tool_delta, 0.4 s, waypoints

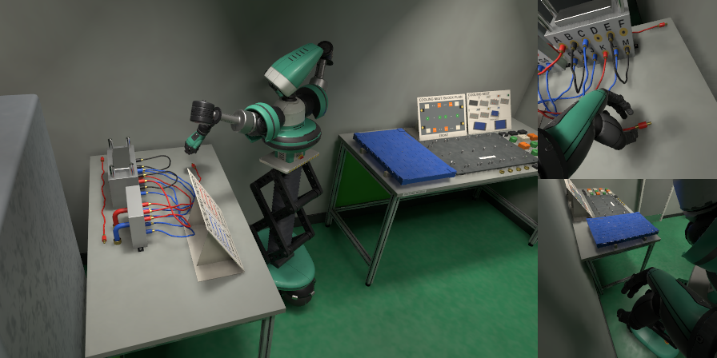R 181 953 2231, 9 87 48, 90 13 -40, 29, tips 15 25 124, 24 69 125, 6 68 125, -10 40 66, -21 39 59. L -322 1110 1879, 1 91 42, 78 -27 56, 28, tips 15 -26 124, 24 -69 125, 6 -69 125, -10 -40 66, -21 -40 59. Base. Camera 2093, 4 56 83, 100 -8 0

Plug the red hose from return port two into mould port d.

R500500500500500500499t500500500i500501500m500500500r500500500l500500500 L481482558502498509501t500500500i500499500r500500500l500500500 B500500500
